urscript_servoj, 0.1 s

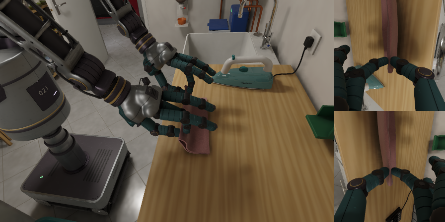R joints 4 47 -5 109 3 -18 -17, 862 -200 990, 66 12 -74, 75 -2 67, 2, tips 0 -14 232, 37 125 232, 0 16 235, -37 125 232. L joints -27 57 -29 107 -28 -23 36, 860 24 989, 64 -24 -73, -75 1 -66, 1, tips 0 16 229, 37 -124 232, 0 -13 232, -37 -124 232. Torso joints 219. Camera 934 -614 1489, -19 70 -69, 98 17 -9
servoj([0.0619, 0.8205, -0.0863, 1.8953, 0.0465, -0.3185, -0.3035]) # right
rq_move(252) # right
set_thumb([0.000, -0.014, 0.232]) # right
set_index([0.037, 0.125, 0.232]) # right
set_middle([0.000, 0.016, 0.235]) # right
set_ring([-0.037, 0.125, 0.232]) # right
servoj([-0.4734, 0.9984, -0.5108, 1.8658, -0.4924, -0.4019, 0.6278]) # left
rq_move(254) # left
set_thumb([0.000, 0.016, 0.229]) # left
set_index([0.037, -0.124, 0.232]) # left
set_middle([0.000, -0.013, 0.232]) # left
set_ring([-0.037, -0.124, 0.232]) # left
set_torso([0.219])

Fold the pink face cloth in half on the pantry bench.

servoj([0.1277, 0.8546, -0.0379, 1.9486, 0.0241, -0.4133, -0.3321]) # right
rq_move(255) # right
set_thumb([0.000, -0.003, 0.228]) # right
set_index([0.037, 0.124, 0.232]) # right
set_middle([0.000, 0.000, 0.228]) # right
servoj([-0.5098, 1.0619, -0.5540, 1.9167, -0.4224, -0.4994, 0.5973]) # left
rq_move(255) # left
set_thumb([0.000, -0.006, 0.218]) # left
set_middle([0.000, 0.021, 0.213]) # left
